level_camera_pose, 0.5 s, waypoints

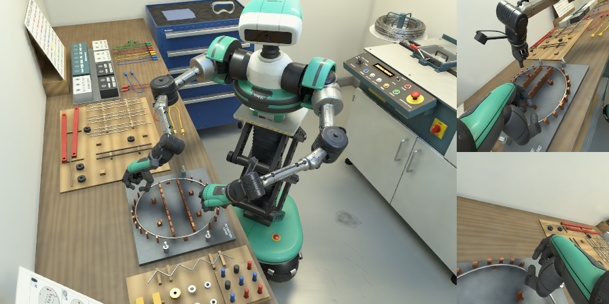R -295 900 906, -12 97 -20, -97 -7 22, 4, tips 18 33 106, 18 61 108, 6 43 74, -10 40 66, -21 39 60. L -36 898 843, -9 97 24, 96 14 -22, 5, tips 18 -32 106, 18 -61 108, 6 -44 74, -10 -40 66, -22 -39 59. Base. Camera 965, 1 63 78, 100 -1 0
R426725477488597480403493522004t500500500i500500500m500500500r500500500l500500500 L491725461491597524596514478005t500500500i500500500m500500500r500500500l500500500 B500500500

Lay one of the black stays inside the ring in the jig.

R422719486496598481401494489003t500502499i500498499m500501499l500500499 L501709461491598519598512485006t500501500i500501500l500500499
